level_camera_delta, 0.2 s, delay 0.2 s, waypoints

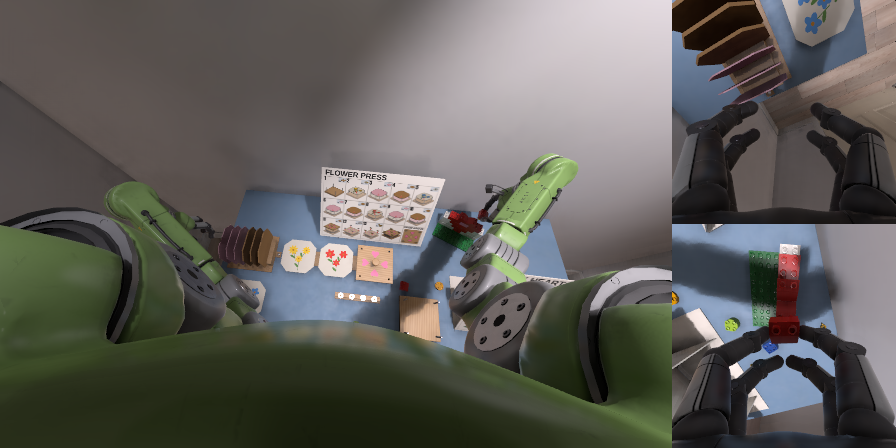R 556 717 359, 1 100 -1, 44 0 90, 27, tips 18 -20 147, 18 22 147, -18 9 142, -18 -8 142. L -440 676 246, 1 100 -1, -54 0 -84, 58, tips 19 37 146, 18 -37 147, -18 -37 147, -18 37 146. Base. Camera 1666, 0 91 42, 100 0 0

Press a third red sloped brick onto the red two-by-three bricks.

R504502500500500500485t500510497i500485495m500500500r500501500 L504498500500500500499i500500500m500500500r500500500
